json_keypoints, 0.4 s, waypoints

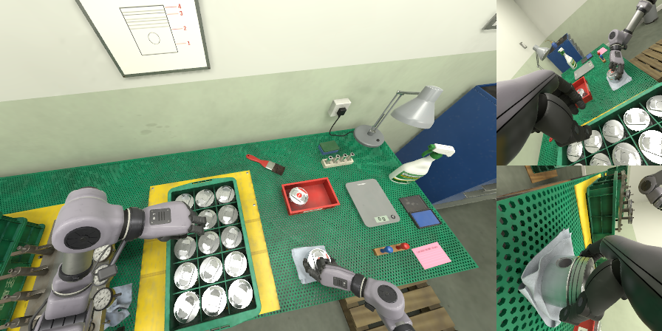R 284 -271 44, 70 12 -71, -17 98 0, 81, tips 15 0 124, 25 97 125, 5 96 125, -12 43 56, -28 40 51. L 330 150 333, 5 -17 -98, -26 95 -18, 28, tips 15 -26 125, 22 -69 125, 5 -68 125, -11 -40 66, -27 -38 59. Base. Head 0 58. Camera 229 0 829, 53 0 -85, 0 -100 0
{"right": {"points": [200.2, -285.9, 128.9, 292.6, -320.7, 44.0, 275.0, -221.1, 44.2], "thumb": [15.0, 0.4, 124.2], "index": [25.1, 97.0, 125.3], "middle": [5.0, 95.9, 125.3], "ring": [-11.8, 42.6, 55.7], "little": [-27.6, 39.7, 51.5]}, "left": {"points": [324.4, 170.6, 451.3, 324.1, 173.1, 329.0, 336.5, 127.6, 337.3], "thumb": [14.9, -25.6, 124.6], "index": [22.4, -68.7, 125.0], "middle": [5.0, -68.3, 125.4], "ring": [-11.3, -39.8, 66.1], "little": [-27.0, -37.6, 59.2]}, "base": [0.0, 0.0, 0.000], "head": [-0.002, 1.013]}

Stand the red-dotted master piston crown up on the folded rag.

{"right": {"points": [200.0, -286.0, 129.0, 293.7, -328.2, 44.1, 273.5, -214.0, 44.3], "thumb": [14.6, -10.5, 123.1], "index": [26.2, 105.4, 124.5], "middle": [5.0, 105.5, 125.4], "ring": [-11.8, 41.1, 60.7], "little": [-27.6, 38.7, 55.4]}, "left": {"points": [324.4, 170.5, 451.3, 324.1, 173.0, 329.0, 336.4, 127.6, 337.4], "thumb": [15.3, -26.0, 124.3], "index": [22.6, -68.7, 125.0], "middle": [5.0, -68.3, 125.5], "ring": [-11.4, -40.0, 65.4], "little": [-27.2, -37.7, 59.0]}, "head": [0.001, 1.012]}
